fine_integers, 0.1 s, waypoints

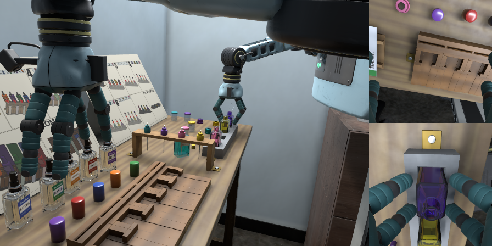R 303 -361 56, 0 0 -100, -99 17 0, 36, tips 19 -25 130, 19 27 131, -19 24 130, -19 -24 130. L 538 283 165, 0 0 -100, 0 -100 0, 112, tips 19 66 131, 19 -66 131, -19 -66 131, -19 66 131. Base. Camera 349 613 301, 11 -96 -27, -99 -13 4
30266,-36108,5564,20220,-24018,-74,3557,1887,-2517,13027,1857,2660,13063,-1857,2372,13018,-1857,-2361,13024,53845,28333,16492,-31400,-7,30,11170,1857,6611,13104,1857,-6611,13102,-1857,-6611,13103,-1857,6614,13101,0,0,0

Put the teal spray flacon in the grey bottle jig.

30244,-36056,5610,20228,-24019,-74,3932,1829,-2647,13123,1857,2747,13159,-1857,2694,13111,-1857,-2644,13118,53848,28382,16524,-31406,-9,11,11170,1857,6611,13104,1857,-6611,13102,-1857,-6611,13103,-1857,6615,13101,-2,-84,-1
